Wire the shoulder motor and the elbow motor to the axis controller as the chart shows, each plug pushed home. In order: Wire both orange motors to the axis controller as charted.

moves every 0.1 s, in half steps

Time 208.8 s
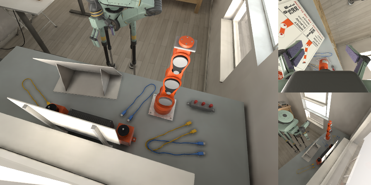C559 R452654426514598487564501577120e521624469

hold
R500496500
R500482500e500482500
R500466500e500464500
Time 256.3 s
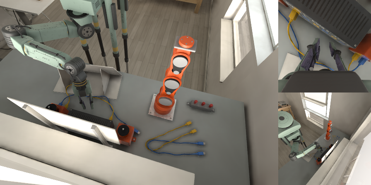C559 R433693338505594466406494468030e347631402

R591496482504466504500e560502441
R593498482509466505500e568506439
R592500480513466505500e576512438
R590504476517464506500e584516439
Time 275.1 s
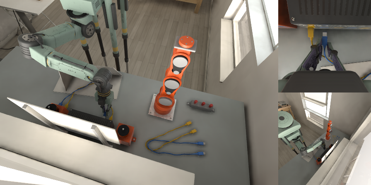C559 R455701334493597477403500526015e377627382

hold
hold
R500498496506500497500
R499498492510500497500
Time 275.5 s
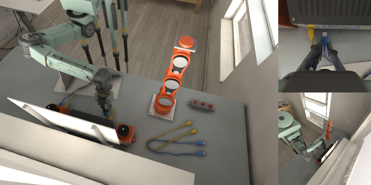C559 R455700334494598479403500526015e376627382

R499500488
R499500490
R497500490
R497500488
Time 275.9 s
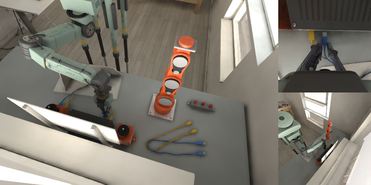C559 R455700332495598481403500526015e377628381

R497500486
R495500486
R494500485
R494500481e504496500
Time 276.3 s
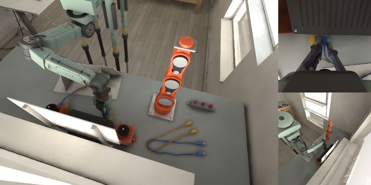C559 R455700329495598482403500526015e377629381

R492500479
R491500475
hold
hold
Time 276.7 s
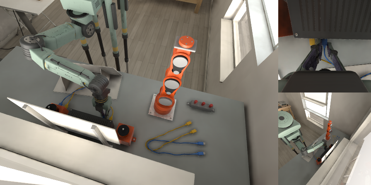C559 R454700328495598483403500526015e378629380

R495502494
R498502502
R498502504
hold
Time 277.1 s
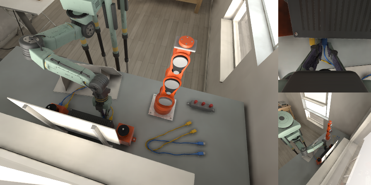C559 R454700328495598481403500526015e377629381

R498500502
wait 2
R498500498
R497500494
hold
R497500494500500500515
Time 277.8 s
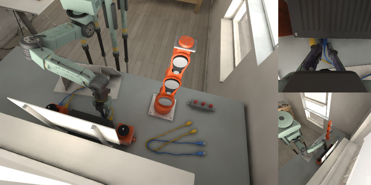C559 R454700328495598482403500526015e377629381

R498500496
R498500498
hold
R500496502
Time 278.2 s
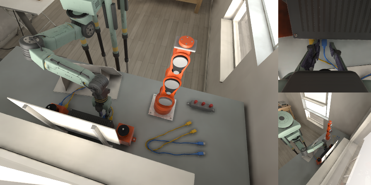C559 R454700328495598482403500526030e377629381

R503478508e498498502
R499456514498500500500e490504503
R482442516492496499500e468488519
R461442516486488497500e445494530
